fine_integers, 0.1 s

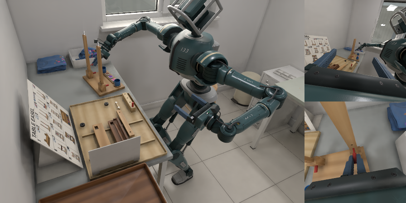R 516 -424 115, 69 15 -71, 20 -98 0, 10. L 302 380 303, 34 -93 14, -94 -35 0, 110. Base. Camera 781 984 876, -37 -70 -61, -90 42 6
51619,-42415,11503,-28151,-2833,-11647,1017,30159,38006,30251,13453,-9363,15443,11000,0,0,0

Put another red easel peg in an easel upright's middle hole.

52015,-42270,11501,-28127,-2840,-11694,0,30137,38025,30254,13453,-9363,15444,11000,-7,-11,1
